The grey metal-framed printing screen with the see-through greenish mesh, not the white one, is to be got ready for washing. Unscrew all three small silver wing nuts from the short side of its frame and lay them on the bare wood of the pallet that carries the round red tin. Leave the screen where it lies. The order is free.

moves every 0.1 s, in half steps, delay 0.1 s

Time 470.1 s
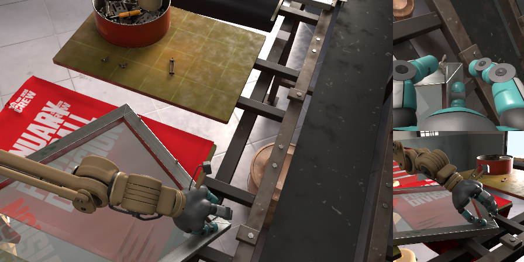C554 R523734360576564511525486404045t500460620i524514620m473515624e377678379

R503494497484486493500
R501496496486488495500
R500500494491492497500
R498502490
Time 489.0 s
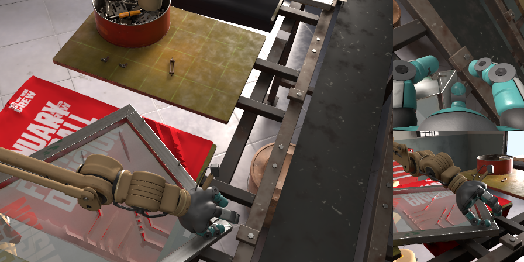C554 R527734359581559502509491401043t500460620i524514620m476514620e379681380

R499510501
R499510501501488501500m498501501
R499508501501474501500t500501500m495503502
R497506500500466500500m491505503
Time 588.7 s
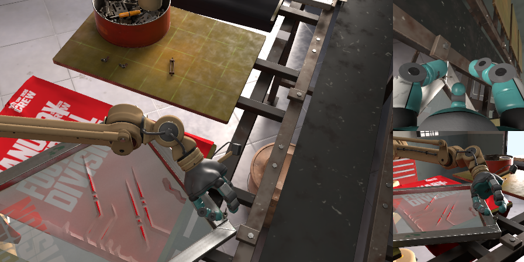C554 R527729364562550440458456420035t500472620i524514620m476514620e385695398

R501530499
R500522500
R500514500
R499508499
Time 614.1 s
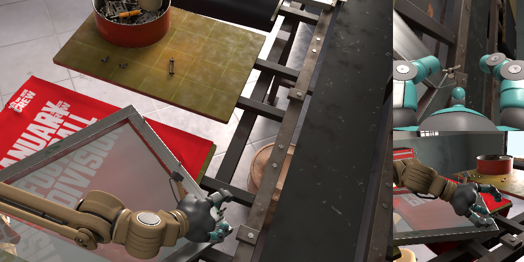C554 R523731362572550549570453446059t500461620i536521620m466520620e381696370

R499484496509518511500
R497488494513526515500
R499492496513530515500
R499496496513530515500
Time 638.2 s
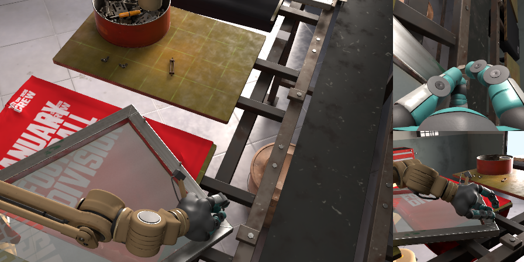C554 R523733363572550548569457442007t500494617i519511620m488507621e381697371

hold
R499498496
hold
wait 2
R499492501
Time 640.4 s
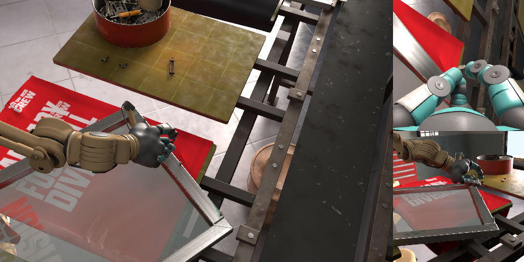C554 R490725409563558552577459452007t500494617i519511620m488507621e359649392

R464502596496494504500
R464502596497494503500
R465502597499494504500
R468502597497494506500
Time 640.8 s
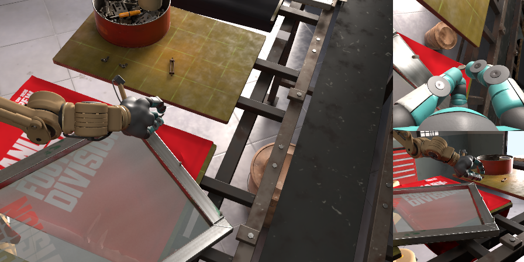C554 R482725430559561553580460456007t500494617i519511620m488507621e355645400

R471504597496494504500
R472506598497494503500
R472506598499496504500
R475506598499496504500
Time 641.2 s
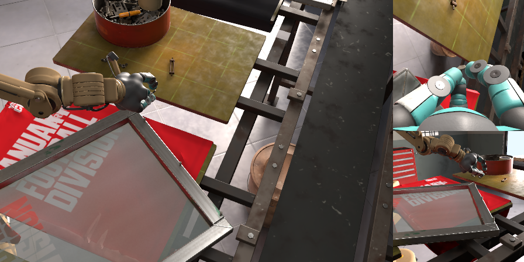C554 R476727451555564553583461460007t500494617i519511620m488507621e353644407

R478506601497496503500
R481510601497496503500
R481512598497496503500
R482516591499496501500
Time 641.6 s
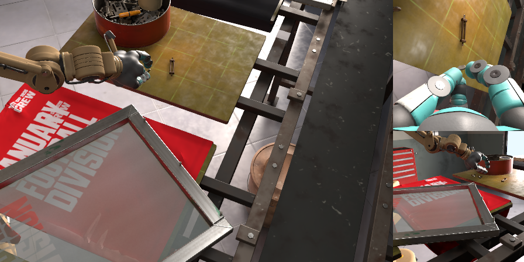C554 R472729469553566553585462463007t500494617i519511620m488507621e353645414

R483520578499496501500
R488530555
R492536531
R496532513501498501500
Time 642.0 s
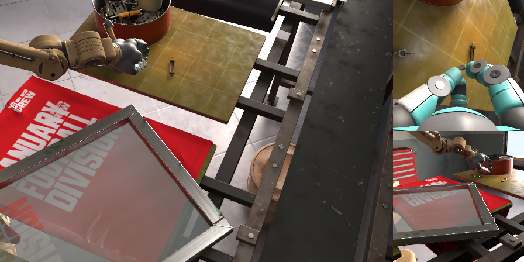C554 R469735484551567554586463465007t500494617i519511620m488507621e355649422

R497524503
R501512499
R501504499
hold
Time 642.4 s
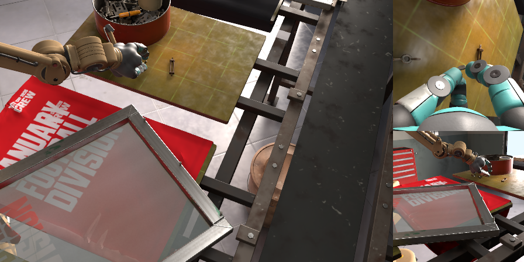C554 R469739485550567554586463465007t500494617i519511620m488507621e357650422

hold
R499512499
R499524499
R500524500
R500516500
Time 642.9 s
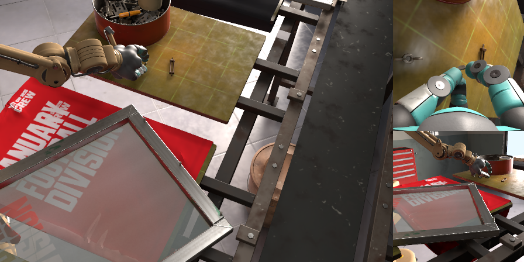C554 R469741485550567554586463465007t500494617i519511620m488507621e358652422

R499510499
R499506499
R500502500
hold
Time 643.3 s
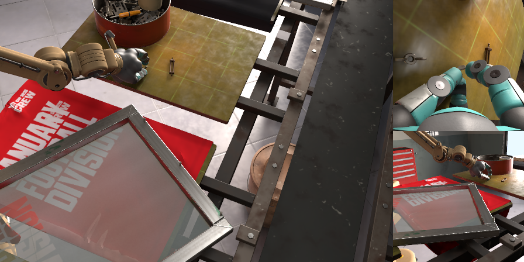C554 R469744485551567554586463465007t500494617i519511620m488507621e359653423

hold
Rt500498501m503498498
Rt500501500m499500500
Rt500501500i501500500
Rt500501500i501501500
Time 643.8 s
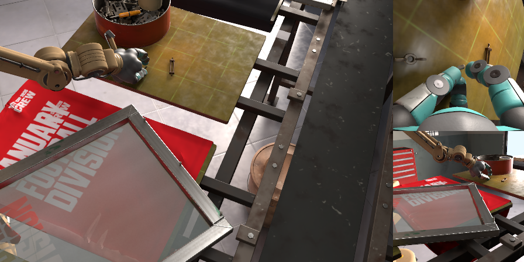C554 R469744485551567554586463465008t500493618i519511620m488507621e359653423

Ri502501500m498501501
Rt500499500i502501500m498501501
Rt500496501i505503500m492505496
Rt500487501i507504500m487508495
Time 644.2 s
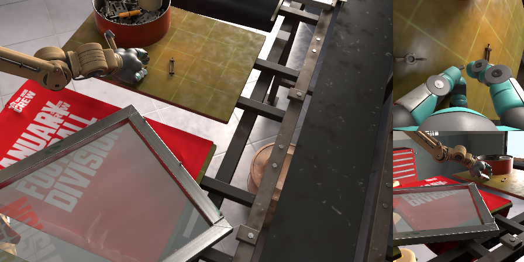C554 R469744485551567554586463465010t500492618i521512620m487507622e359653423

Rt500478499i509505500m484509492
Rt500479500i510506500m481511497
Rt500484500i511506500m487508502
Rt500485501i511507500m485508504
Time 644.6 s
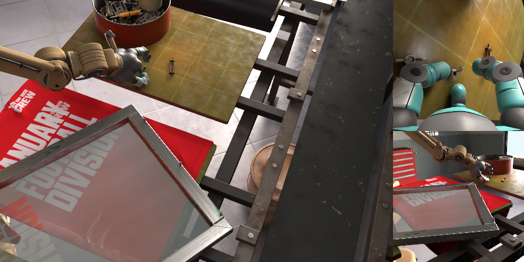C554 R469744485551567554586463465042t500472618i531518620m473515615e359653423

Rt500483501i512507500m483510504
Rt500480501i510506500m480511503
Rt500481501i506504500m481511502
Rt500483502m482511502
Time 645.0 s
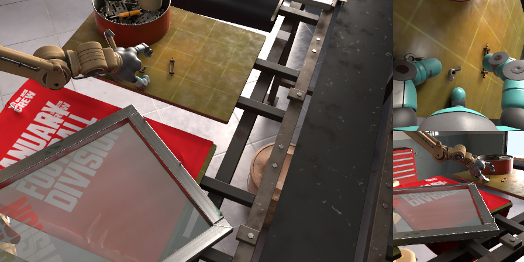C554 R469743485551567554586463465062t500462617i541524620m466520617e358652423

Rt500494503i496497500m495503503
Rt500498503m499501502
R501510501t500499503m500500502
R503508503m501500501
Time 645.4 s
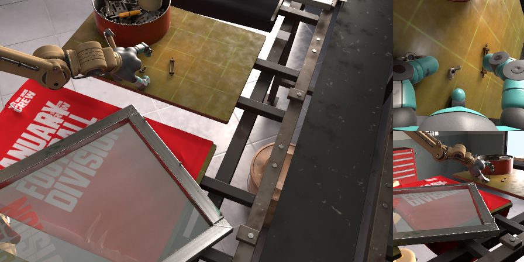C554 R469742484550567555586463465064t500460618i539523620m464521619e358652423

R504502501t500504499i492495497m508496498
R504492501t500509497i486492495m513492495
R501476501t500507498i489494496m510494496
R496460499t500495502i504502502m495503502
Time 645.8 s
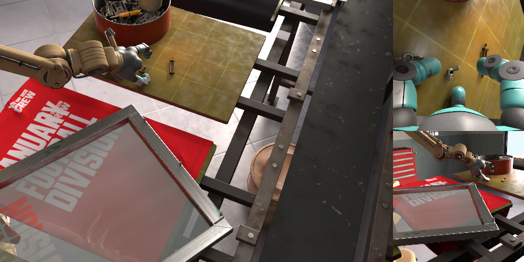C554 R469740485550567554586464465044t500466617i529516616m473516616e357651422

R490446496
R486436492
R476426488
R467422485
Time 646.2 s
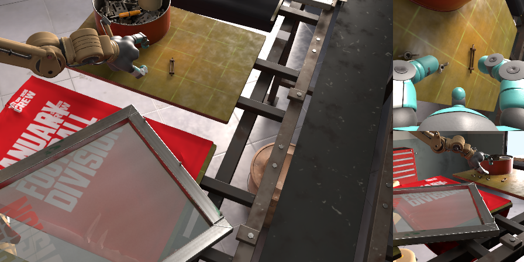C554 R466727483550567554586463465061t500458620i536521620m465520619e350644419

R463430484
R463444481
R467458482
R476472488
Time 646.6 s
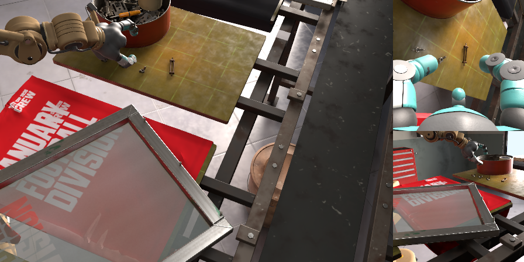C554 R458715479550567554586463465063t500458620i536521620m464521620e340636415

R486484495
hold
hold
hold
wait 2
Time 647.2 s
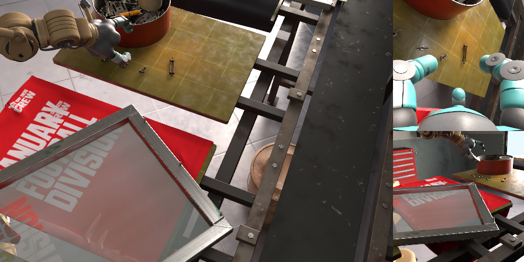C554 R457713479550567554586463465063t500458620i536521620m464521620e338635414

hold
R501500501
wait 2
R499498499
hold
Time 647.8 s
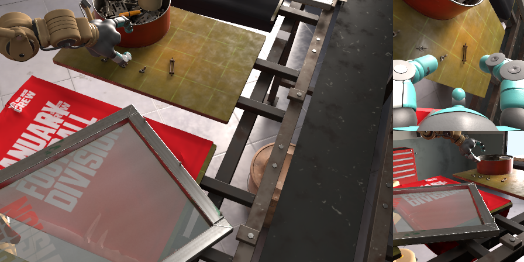C554 R457713479550567554586463465063t500458620i536521620m464521620e338635414

hold
hold
hold
hold
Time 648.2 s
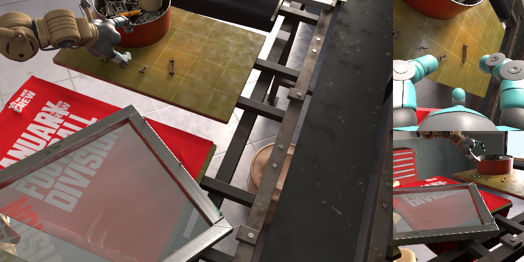C554 R457713479550567554586463465063t500458620i536521620m464521620e338635414

hold
hold
hold
hold
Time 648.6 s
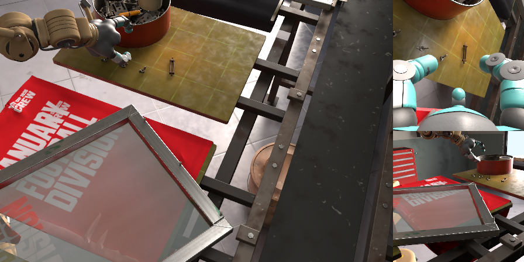C554 R457713479550567554586463465063t500458620i536521620m464521620e338635414

done
